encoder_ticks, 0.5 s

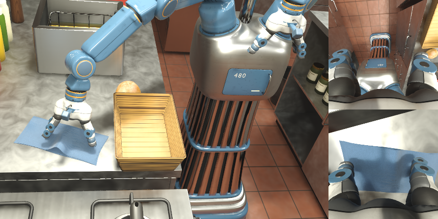R joints 37 65 -33 48 36 41 39, 496 -663 46, 31 -14 -94, -30 -95 4, 115, tips 0 -71 116, 15 66 120, -15 69 117. L joints -49 39 -18 84 -6 69 126, 441 -78 338, 0 0 -100, 0 -100 0, 115, tips 0 72 116, 15 -71 117, -15 -71 117. Torso joints 319. Camera 1312 -578 825, -76 17 -63, 12 98 12
2471,2784,1672,2592,2462,2513,2489,115,0,-71,116,15,66,120,-15,69,117,1494,2497,1841,3007,1984,2833,3480,115,0,72,116,15,-71,117,-15,-71,117,319

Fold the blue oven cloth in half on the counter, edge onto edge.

2465,2779,1674,2609,2463,2498,2484,114,0,-70,116,15,69,118,-15,69,117,1494,2497,1841,3007,1984,2833,3480,115,0,72,116,15,-71,117,-15,-71,117,319
